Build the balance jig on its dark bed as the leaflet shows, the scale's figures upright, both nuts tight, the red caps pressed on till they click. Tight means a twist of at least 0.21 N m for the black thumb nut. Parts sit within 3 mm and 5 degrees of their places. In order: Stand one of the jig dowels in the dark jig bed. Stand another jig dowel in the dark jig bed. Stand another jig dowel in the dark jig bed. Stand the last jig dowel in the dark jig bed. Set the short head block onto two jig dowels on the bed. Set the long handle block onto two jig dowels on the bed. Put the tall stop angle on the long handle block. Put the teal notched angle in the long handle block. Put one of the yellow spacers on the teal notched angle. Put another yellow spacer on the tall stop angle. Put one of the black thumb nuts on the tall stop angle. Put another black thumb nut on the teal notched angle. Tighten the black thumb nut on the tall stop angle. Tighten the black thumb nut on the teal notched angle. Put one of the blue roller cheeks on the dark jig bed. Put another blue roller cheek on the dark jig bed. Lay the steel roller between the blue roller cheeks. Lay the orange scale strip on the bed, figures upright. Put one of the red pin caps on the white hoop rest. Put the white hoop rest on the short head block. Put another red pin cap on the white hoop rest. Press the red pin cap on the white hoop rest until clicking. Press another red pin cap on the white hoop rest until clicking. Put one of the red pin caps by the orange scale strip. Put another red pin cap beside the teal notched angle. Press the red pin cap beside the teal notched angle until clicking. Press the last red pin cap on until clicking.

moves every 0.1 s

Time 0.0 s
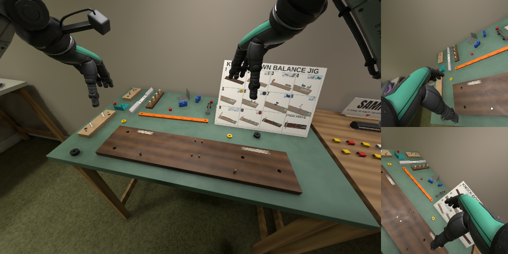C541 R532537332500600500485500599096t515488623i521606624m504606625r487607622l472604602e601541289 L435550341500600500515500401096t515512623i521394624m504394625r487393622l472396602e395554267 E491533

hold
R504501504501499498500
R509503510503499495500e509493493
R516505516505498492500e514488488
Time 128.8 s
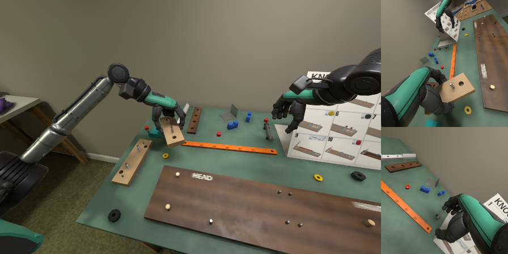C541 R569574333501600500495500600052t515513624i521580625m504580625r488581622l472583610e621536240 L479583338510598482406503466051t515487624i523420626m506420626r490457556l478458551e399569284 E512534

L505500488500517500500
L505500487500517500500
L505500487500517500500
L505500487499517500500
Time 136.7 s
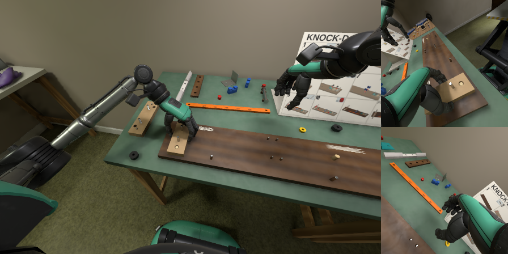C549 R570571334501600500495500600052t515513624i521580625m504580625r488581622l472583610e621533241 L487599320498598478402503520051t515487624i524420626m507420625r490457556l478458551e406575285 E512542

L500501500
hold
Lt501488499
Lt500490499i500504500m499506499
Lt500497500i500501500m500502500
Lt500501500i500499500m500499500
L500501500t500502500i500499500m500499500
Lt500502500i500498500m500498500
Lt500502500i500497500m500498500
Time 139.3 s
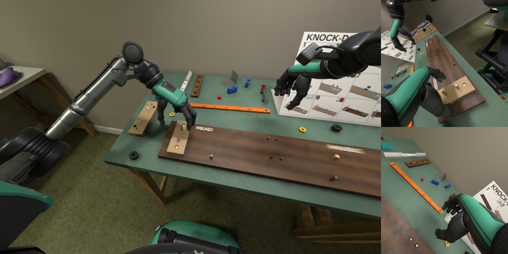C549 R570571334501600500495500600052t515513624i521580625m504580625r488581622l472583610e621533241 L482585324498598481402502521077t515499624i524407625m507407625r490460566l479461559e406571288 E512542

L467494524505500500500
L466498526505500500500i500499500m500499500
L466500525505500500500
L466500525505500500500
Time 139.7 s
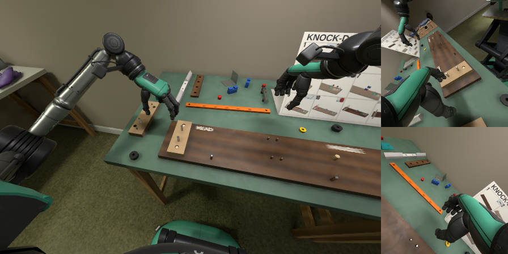C550 R570571334501600500495500600052t515513624i521580625m504580625r488581622l472583610e621533241 L468585335499599488402501521078t515500624i524407625m507407625r490460566l479461559e401567287 E512542

L466500525506500500500
L466500525506500500500t500501500
L466501525506500500500
L468502524506500500500
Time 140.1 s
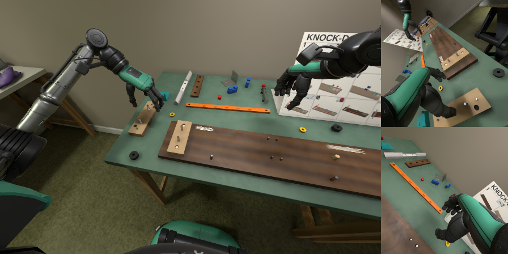C549 R570571334501600500495500600052t515513624i521580625m504580625r488581622l472583610e621533241 L454585346499600496402500521079t515500624i524407625m507407625r490460566l479461559e398564286 E512542

L475508519504500500500
L483515513503500500500
L491518506
L497516502
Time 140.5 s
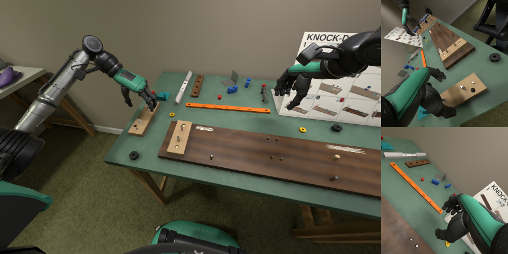C550 R570571334501600500495500600052t515513624i521580625m504580625r488581622l472583610e621533241 L447591351500600500402500521079t515501624i524407625m507407625r490460566l479461559e398564285 E512542

L500510500
hold
hold
hold
L500503499t500499500
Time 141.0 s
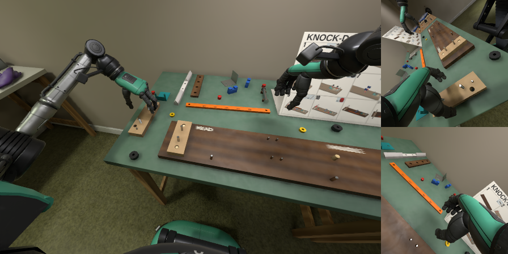C549 R570571334501600500495500600052t515513624i521580625m504580625r488581622l472583610e621533241 L447593351499600500402499521079t515501624i524407625m507407625r490460566l479461559e398565285 E512542

L499507499t500498500i500502500m500501500
L499510499t500495501m500502500
L500512499t500499500i500501500m500501500e497501496
L500513499501501499500
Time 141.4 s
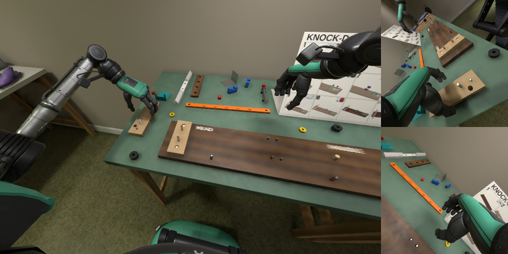C550 R570571334501600500495500600052t515513624i521580625m504580625r488581622l472583610e621533241 L447597350499600500402499521074t515497625i524408625m507408625r490460566l479461559e397566283 E512542

L500513499
L500513499500500500500
L500513500
L500510500
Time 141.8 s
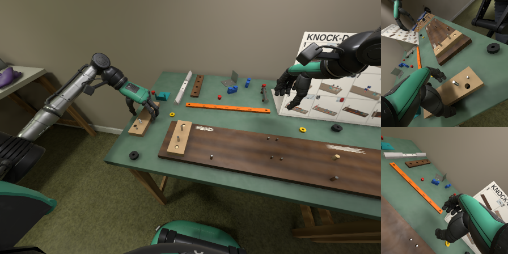C550 R570571334501600500495500600052t515513624i521580625m504580625r488581622l472583610e621533241 L447603350500600500402500521076t515499624i524408625m507408625r490460566l479461559e397567282 E512542

L500507500
hold
hold
hold
Lt500495500i500505500m500506500
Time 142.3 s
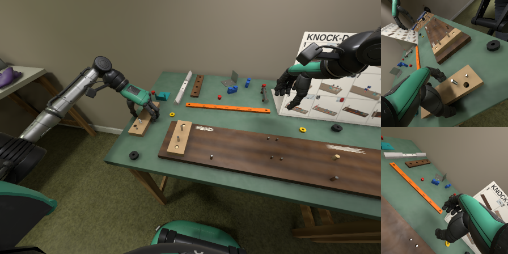C550 R570571334501600500495500600052t515513624i521580625m504580625r488581622l472583610e621533241 L447604350500600500402500521076t515499624i524408625m507408625r490460566l479461559e397568282 E512542

Lt500489500i500511500m500511500
L500500500t500488500i500512500m500512500
Lt500499500i499500500m500501500
Lt500494500i499502500m500502499r500500499l500500499
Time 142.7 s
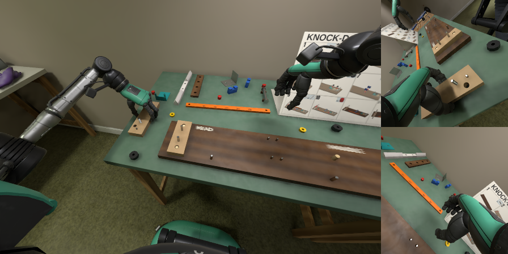C550 R570571334501600500495500600052t515513624i521580625m504580625r488581622l472583610e621533241 L447604350500600500402500521056t515489624i524418626m507418626r490460566l479461559e397568282 E512542

Lt501486499i499506500m500506499r500500497l500500498
Lt501475497i499513499m499513498l501500497
Lr500500497
Lt501477496i500513499m499513498r500500497l501499497
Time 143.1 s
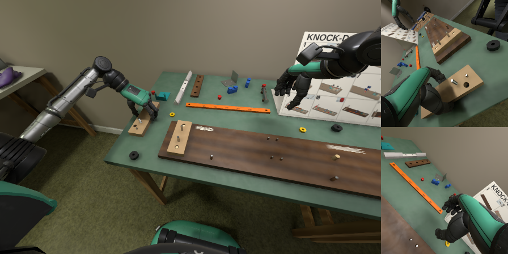C550 R570571334501600500495500600052t515513624i521580625m504580625r488581622l472583610e621533241 L447604350500600500402500521053t515487625i523419626m506419625r490460563l479461557e397568282 E512542

Li500513498m500513497
Li500512498r500500497l500500498
Lt501478496m500512497r500500497l500500498
Lt501479496i499510499m500511498l500500498
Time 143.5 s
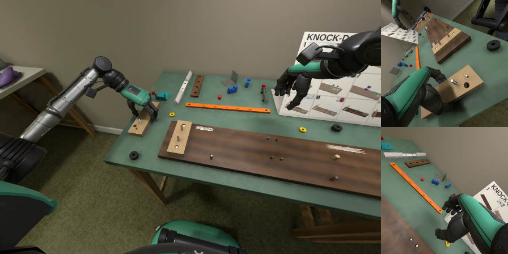C550 R570571334501600500495500600052t515513624i521580625m504580625r488581622l472583610e621533241 L447605350500600500402500521052t515487625i524420625m507420625r490460559l479460554e397568282 E512542

Lm499510498r500499497l500499498
Lt501480497i499509499
L500497499t501481497m499509498l500499499
L500492499t501482497r499499499l500499499
L501486499i500508499
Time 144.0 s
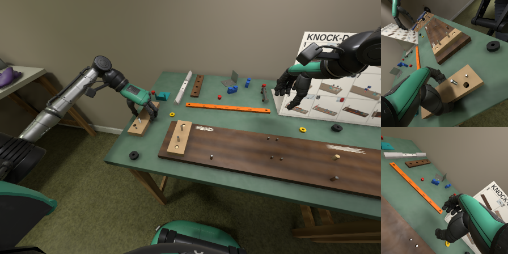C550 R570571334501600500495500600052t515513624i521580625m504580625r488581622l472583610e621533241 L447603350500600500402500521053t515487624i523419625m506419625r490459557l478459552e397567282 E512542

L502481500r500499499l500499499
L503478500
L503477499
L502478499
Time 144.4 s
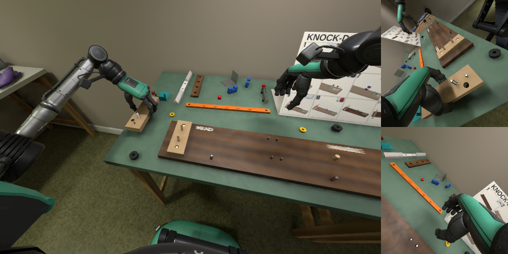C550 R570571334501600500495500600052t515513624i521580625m504580625r488581622l472583610e621533241 L448595350500600500402500521053t515487624i524419625m506419625r490458556l478458551e397565283 E512542

L502477500
L503479499
L503481499
L502484499
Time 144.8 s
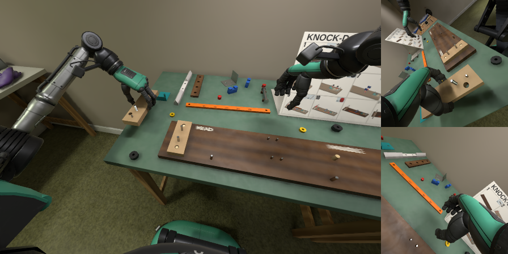C550 R570571334501600500495500600052t515513624i521580625m504580625r488581622l472583610e621533241 L449587350500600500402500521053t515487624i524419625m506419625r490458556l478458551e397563285 E512542

L502487500
L501492500
L501496500
hold
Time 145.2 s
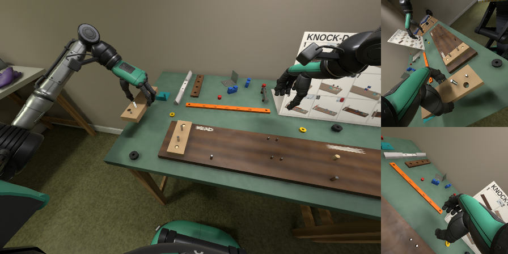C550 R570571334501600500495500600052t515513624i521580625m504580625r488581622l472583610e621533241 L450583350500600500402500521053t515487624i524419625m506419625r490458556l478458551e398562286 E512542

L500499499
hold
R502499499 L502498499500498500500
R505499497500501500500 L506497498500494500500
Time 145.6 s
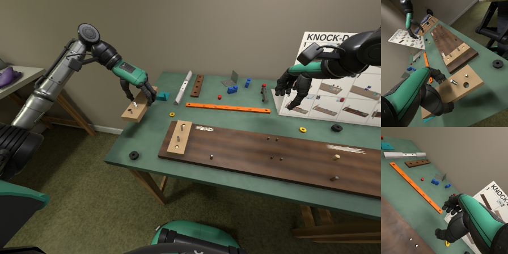C550 R570571334501600500495500600052t515513624i521580625m504580625r488581622l472583610e621533241 L450583350500600500402500519053t515487624i524419625m506419625r490458556l478458551e398562286 E512542

R509499495500502500500 L510496497501490500500
R513500494500502500500 L513494496501487500500
R515500493500503500500 L515493495501485500500
R515500493500503500500 L517493495500484500500
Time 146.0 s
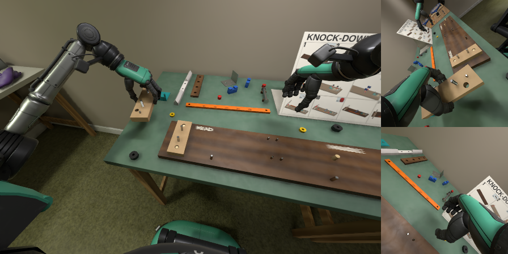C550 R575571331501600500499500600052t515513624i521580625m504580625r488581622l472583610e623534237 L456581348499600501400499499053t515487624i524419625m506419625r490458556l478458551e396563284 E512542

R516499492500503500500 L518494495500483499500
R516499492500503500500 L517493496501483500500e493497494
R516499493500503500500 L517493495501483500500
R516500493500503500500 L517493495501483500500
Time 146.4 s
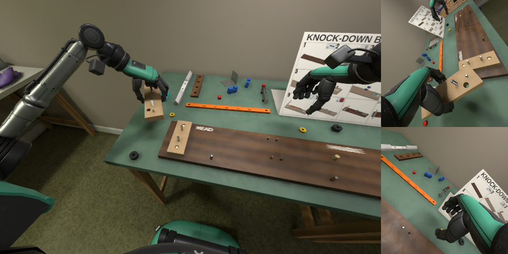C549 R582571329501600500503500600052t515513624i521580625m504580625r488581622l472583610e624534231 L464579346499600501403499474053t515487624i524419625m506419625r490458556l478458551e394562282 E512542

R516500493500503500500 L517494495500483499500
R516499493500503500500 L517494496500483499500
R516499493500502500500 L518495496501483500500
R515499493500502500500 L518495496501484500500
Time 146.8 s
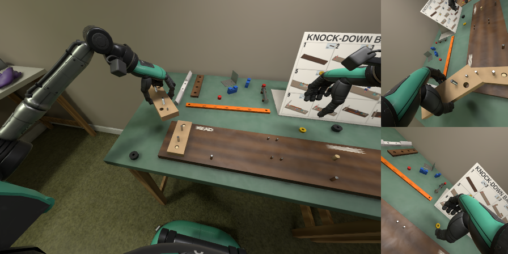C550 R589571326500600500506500600052t515513624i521580625m504580625r488581622l472583610e625534226 L471577345499600502413500451053t515487624i524419625m506419625r490458556l478458551e394562282 E512542

R516499493500503500500 L519495495500484500500
R516499493500503500500 L519496495500483500500
R516500493500503500500 L519497496501483500500t502483498i499508499m501509498r499499500
R516500493500503500500 L520498496501483500500
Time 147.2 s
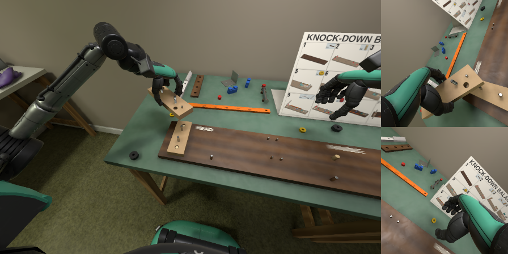C549 R596571323500600500511500599052t515513624i521580625m504580625r488581622l472583610e626534221 L479576343498600502427500431053t515487624i524419625m507419625r490457556l478458551e397564285 E512542

R516499492500503500500 L520499496500483500500
R516499492500503500500 L520500496500483500500
R515500493500503500500 L520501496500483500500
R515500493500503500500 L520501496500483500500
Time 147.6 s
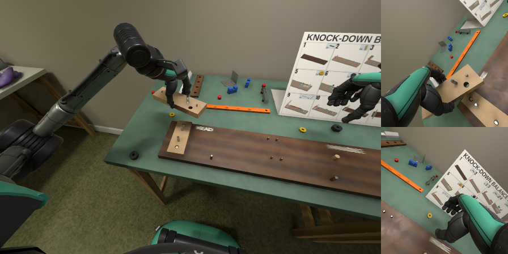C549 R602571320500600500515500599052t515513624i521580625m504580625r488581622l472583610e626534216 L487576342498600501447500415053t516487624i523419625m507420625r490457556l478458551e404566290 E512542

R515500493500503500500 L521501497500483500500
R516500493500503500500 L521501497500484500500
R515500493500503500500 L519501496500485500500
R514499493 L517501496501486500500
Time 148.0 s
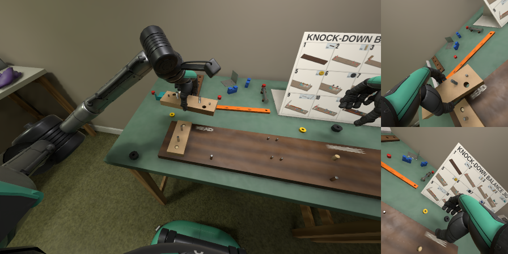C550 R608571317500600500519500598052t515513624i521580625m504580625r488581622l472583610e626534211 L495577341498600501465500406053t516487624i523419625m507420625r490457556l478458551e414568295 E512542

R511499495500502500500 L514500497500488501500
R508499496 L511500498500491501500
R505499498500501500500 L507500499500494500500t500482498
R502499499
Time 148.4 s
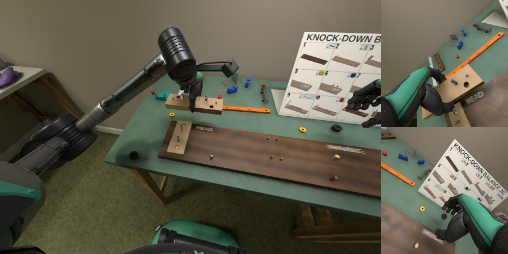C549 R612571316500600500521500598052t515513624i521580625m504580625r488581622l472583610e626534209 L500577340498600500480500402053t516487624i523419625m507420625r490457556l478458551e422568298 E512542

L500498500
hold
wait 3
R500500499
hold
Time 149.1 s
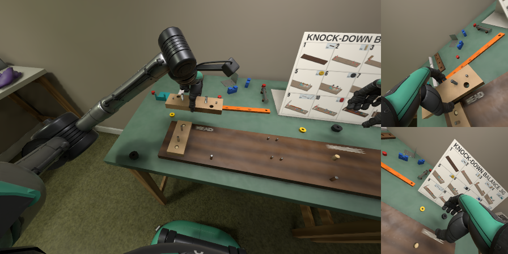C549 R612571316500600500521500598052t515513624i521580625m504580625r488581622l472583610e626534209 L500577340498600500479500402053t515487624i523419625m507419625r490457556l478458551e422568298 E512542

hold
hold
B499499500
B498494500
R500499499 B496488500
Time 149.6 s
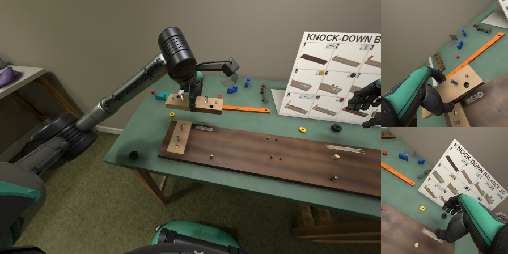C550 R612571315500600500521500598052t515513624i521580625m504580625r488581622l472583610e627534209 L500577340498600500479500402053t515487624i523419625m507419625r490457556l478458551e423568297 E512542

B495481500
B493475499
B492469499
B490464499
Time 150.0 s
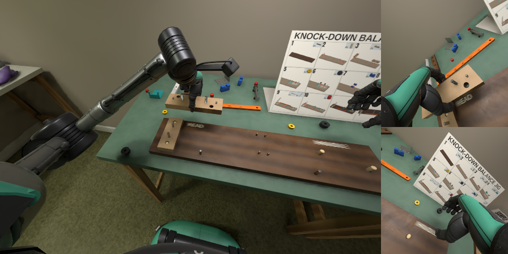C550 R612571315500600500521500598052t515513624i521580625m504580625r488581622l472583610e626534209 L500577340498600500479500402053t515487624i523419625m507419625r490457556l478458551e422568298 E512542

Lm499509498 B489459500
B488455499
B487452499
B486450499
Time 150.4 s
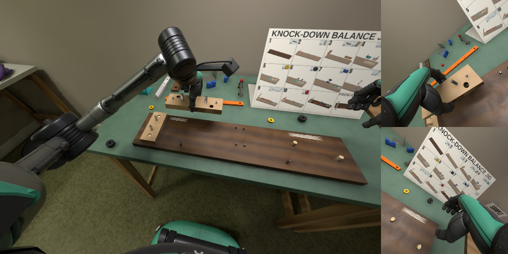C550 R612571315500600500521500598052t515513624i521580625m504580625r488581622l472583610e626534209 L500577340498600500479500402053t515487624i523419625m507420625r490457556l478458551e422568298 E512542

B485448499
B485448499
B486448499
B486449499
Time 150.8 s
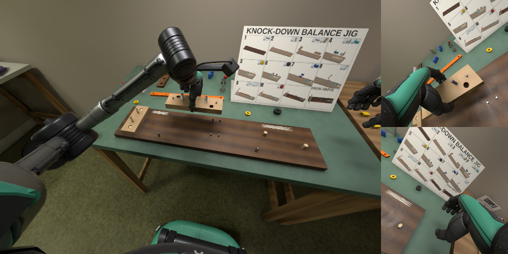C549 R612571316500600500521500598052t515513624i521580625m504580625r488581622l472583610e626534209 L500577340498600501479500402053t515487624i523419625m507420625r490457556l478458551e422568298 E512542

B487451499
B487454499
B488457499
B489462500
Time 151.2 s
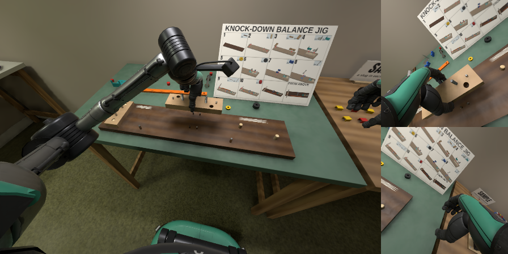C549 R612571315500600500521500598052t515513624i521580625m504580625r488581622l472583610e626534209 L500577340497600501479500402053t515487624i523419625m507420625r490457556l478458551e422568298 E512542

B491467500
B493472499
B495478499
B496485500
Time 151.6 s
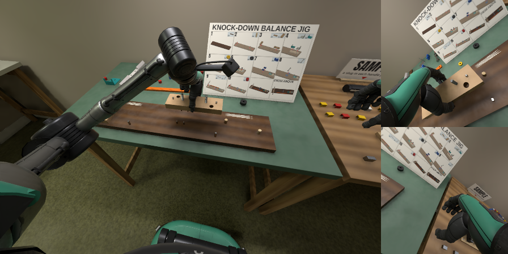C549 R612571316500600500521500598052t515513624i521580625m504580625r488581622l472583610e626534209 L500577340497600501479500402053t515487624i523419625m507420625r490457556l478458551e422568298 E512542

B497492500
hold
hold
hold
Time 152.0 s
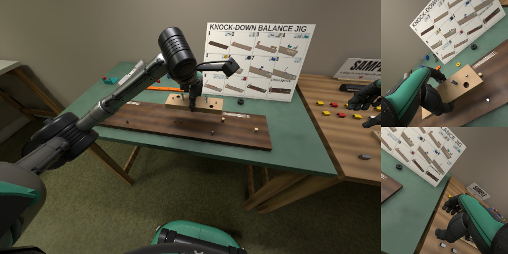C549 R612571315500600500521500598052t515513624i521580625m504580625r488581622l472583610e626534209 L500577340498600501479500402053t515487624i523419625m507420625r490457556l478458551e422568298 E512542

hold
hold
hold
hold
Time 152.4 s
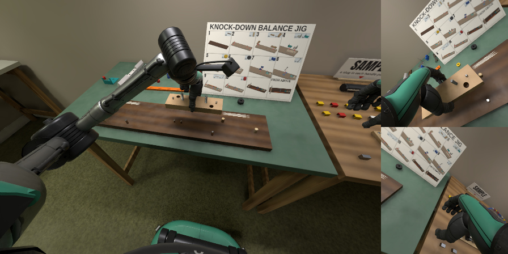C549 R612571315500600500521500598052t515513624i521580625m504580625r488581622l472583610e626534209 L500577340498600501479500402053t515487624i523419625m507420625r490457556l478458551e422568298 E512542

hold
E493499
E473494
E448488
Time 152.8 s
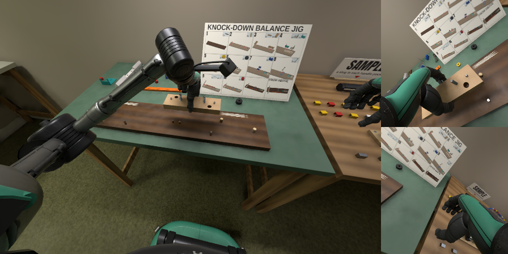C549 R611571317500600500520500598052t515513624i521580625m504580625r488581622l472583610e626534211 L498577340498600500481500402053t515487624i523419625m507420625r490457556l478458551e421568297 E511542

E433484
E440486
hold
hold
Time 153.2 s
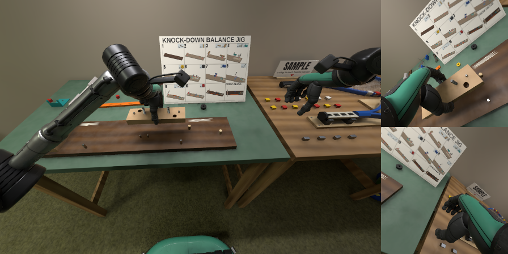C546 R584572342500600500494500600052t515513624i521580625m504580625r488581622l472583610e626535243 L470579335498600500507500400053t515487624i523419625m507420625r490457556l478458551e406570274 E496538

hold
hold
hold
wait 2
L508501501
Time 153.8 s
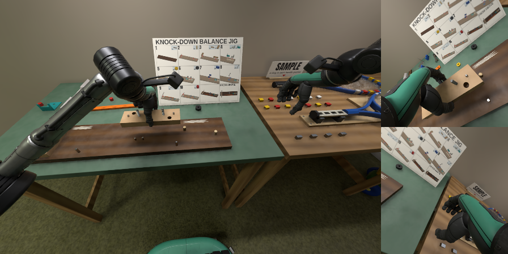C546 R582572344500600500492500600052t515513624i521580625m504580625r488581622l472583610e626535246 L467579335498600500509500400053t515487624i523419625m507420625r490457556l478458551e405570272 E495538

L516502502
L524504503
L529505503
L532505504
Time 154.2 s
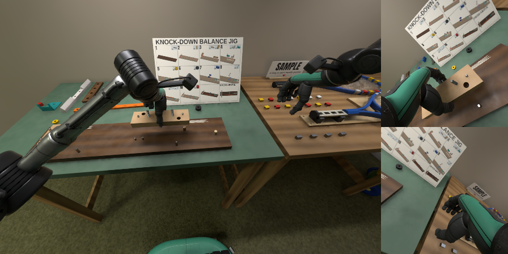C546 R582572344500600500492500600052t515513624i521580625m504580625r488581622l472583610e626535246 L476581336498600500509500400053t515487624i523419625m507419625r490457556l478458551e412571276 E495538

L533505504
L534506504
L534506504
L534505505
